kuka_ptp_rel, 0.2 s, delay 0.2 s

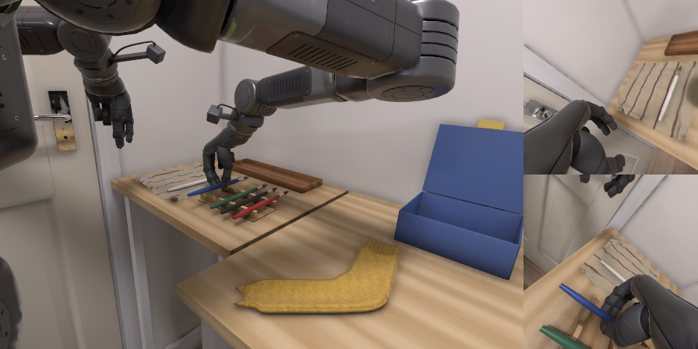R joints 47 77 -62 108 83 -45 -13, 416 -339 43, -4 -3 -100, 77 63 -5, 8, tips 15 34 124, 24 57 125, 6 57 126, -10 41 61, -22 40 55. L joints 85 -4 -88 93 47 -98 96, 428 -133 149, 0 1 -100, -100 -4 0, 38, tips 15 -20 125, 24 -73 126, 6 -73 125, -10 -41 66, -22 -39 59. Torso joints 327. Base. Camera -242 -285 273, 93 -22 -30, -22 -97 3

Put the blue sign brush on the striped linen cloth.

R: PTP_REL {A1 6.14, A2 -11.49, A3 -1.93, A4 -11.53, A5 -3.27, A6 -10.93, A7 1.20}
R: GRIP(0.0)
L: PTP_REL {A1 0.02, A2 -0.03, A3 0.01, A4 0.04, A5 0.01, A6 -0.06, A7 0.04}
L: GRIP(38.0)
